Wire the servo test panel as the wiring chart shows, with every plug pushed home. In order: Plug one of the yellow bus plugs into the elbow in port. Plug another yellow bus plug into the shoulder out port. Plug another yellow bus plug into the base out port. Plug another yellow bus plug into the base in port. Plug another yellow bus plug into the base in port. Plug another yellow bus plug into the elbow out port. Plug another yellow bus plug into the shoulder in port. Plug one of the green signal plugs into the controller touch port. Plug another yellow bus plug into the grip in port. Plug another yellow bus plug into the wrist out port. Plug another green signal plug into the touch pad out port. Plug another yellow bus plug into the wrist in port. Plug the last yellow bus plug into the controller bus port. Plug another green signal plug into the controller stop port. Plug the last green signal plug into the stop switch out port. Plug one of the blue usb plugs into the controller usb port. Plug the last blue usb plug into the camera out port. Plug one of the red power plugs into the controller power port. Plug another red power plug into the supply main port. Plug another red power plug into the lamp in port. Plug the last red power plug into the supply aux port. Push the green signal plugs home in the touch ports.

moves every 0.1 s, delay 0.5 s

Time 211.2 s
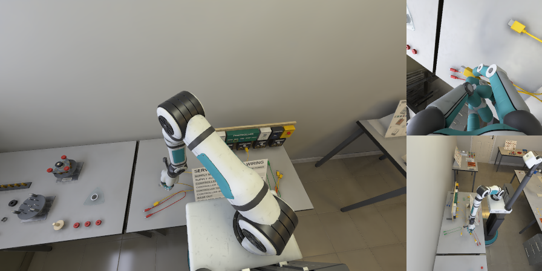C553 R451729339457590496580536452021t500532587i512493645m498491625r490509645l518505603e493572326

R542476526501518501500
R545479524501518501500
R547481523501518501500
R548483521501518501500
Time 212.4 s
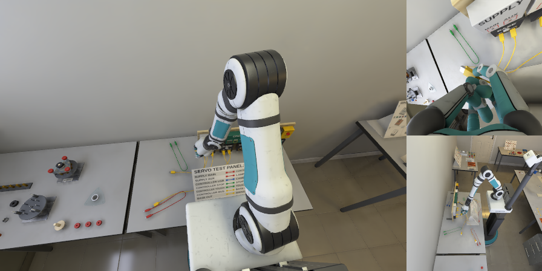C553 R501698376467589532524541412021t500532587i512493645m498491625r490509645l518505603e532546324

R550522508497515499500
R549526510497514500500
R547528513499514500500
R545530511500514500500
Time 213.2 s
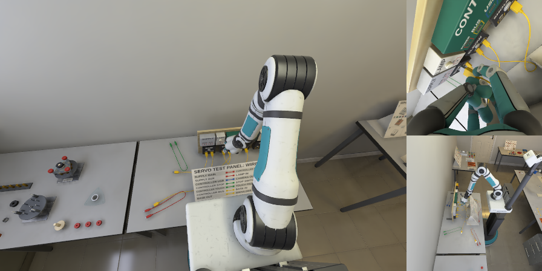C553 R546709387484591539477535409021t500532587i512493645m498491625r490509645l518505603e554554334

R517536506503507502500
R508530503502504501500
R502523500502502500500
R499512499
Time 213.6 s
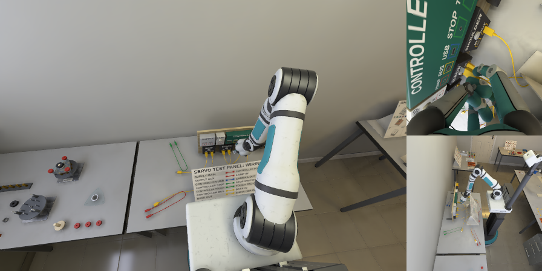C553 R565724392490591541460535415022t500532587i512493645m498491625r490509645l518505603e566568343

hold
hold
hold
hold
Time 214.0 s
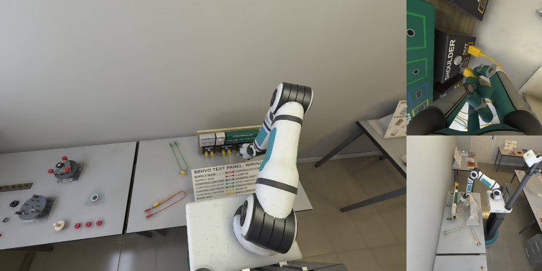C553 R574739395492589545450536421021t500532586i512493645m498491625r490509645l518505603e573583349

hold
hold
hold
R500502500
R500505501
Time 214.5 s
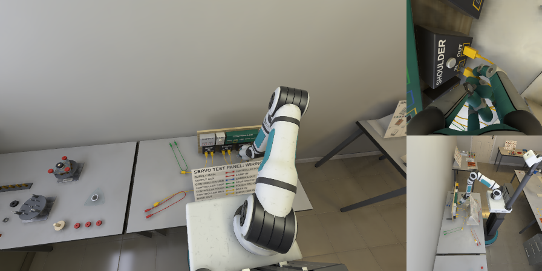C553 R574743395493588546450537422021t500532588i512493645m498491625r490509645l518505603e573587350

R500506502
R500504501
R499502500
R499500501
R500499502
R500498503
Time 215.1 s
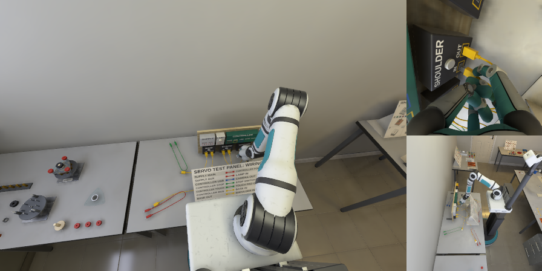C553 R573744396493588546450537422021t500532587i512493645m498491625r490509645l518506603e573588351

hold
R500499502
R500499502
R500499503
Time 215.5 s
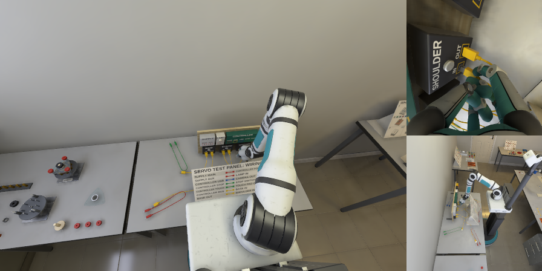C553 R573745397493588546450537422022t500532588i512493645m498491625r490509645l518505603e573589351

R500498503
R500499503
hold
hold
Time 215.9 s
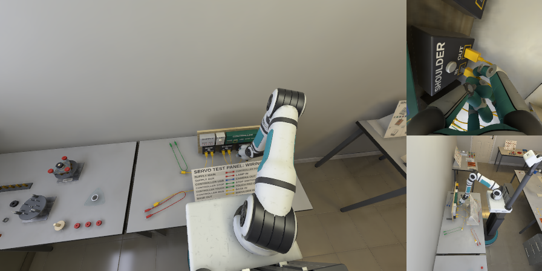C553 R573745398493589546450537422021t500532587i512493645m498491625r490509645l518506603e572589351

hold
hold
hold
hold
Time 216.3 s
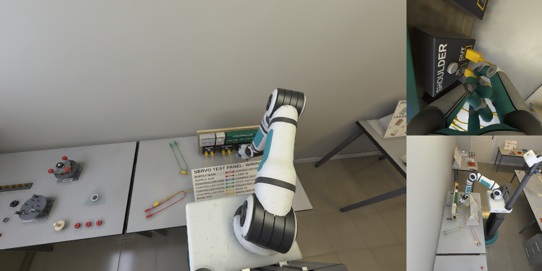C553 R573745399493589546450537422022t500532588i512494645m498491625r491510646l518505603e572589352

R500499502
R500499503
R499499504
R499499504
R500498504
R500497504
R500497505
R499498506
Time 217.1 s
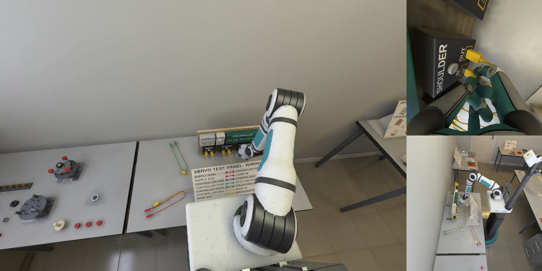C553 R573745399493589546450537422022t500532587i512494645m498491625r491510646l518506603e572590352

R499499507
R500499507
R500498507
R500498508
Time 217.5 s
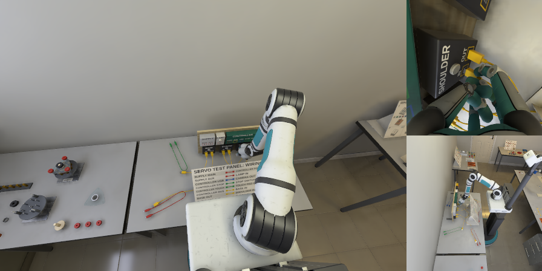C553 R573745400493589546450536421021t500532586i513495646m498491625r491511646l518506603e572589352

R499498509
R499499509
hold
hold
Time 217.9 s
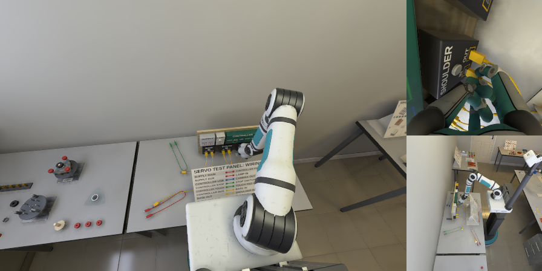C553 R573745401493589545450536421022t500532587i514496646m497491625r493513646l518506603e571589352

hold
hold
hold
R500499502
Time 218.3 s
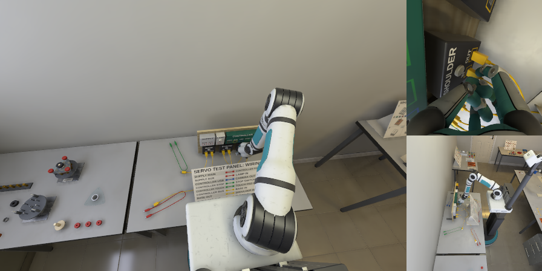C553 R573744402493589545450536421022t500532587i515497646m498491625r493513646l518505603e571589352

R500499500
R501500498
R501500497
hold
hold
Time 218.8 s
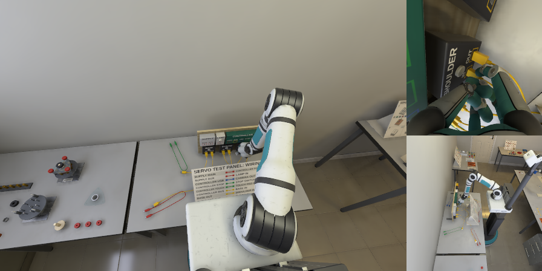C553 R573744402493589545450536421022t500532587i515497646m497491625r493513646l518506603e571589352

hold
hold
hold
Ri510497500r494508500
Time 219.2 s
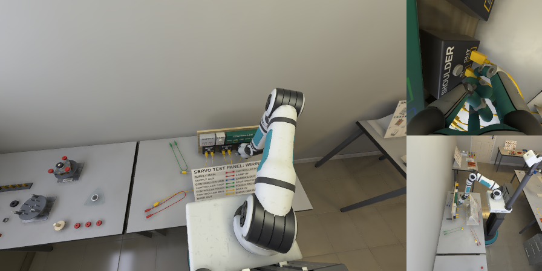C553 R573745401493589546450537422022t500532587i512494645m497491625r490510646l518505603e571589352

hold
Rr494508500
Ri510496500r496506500
Ri508496501r500500501
Ri505496503r502498500
Ri499497503r502497500
Ri491498501
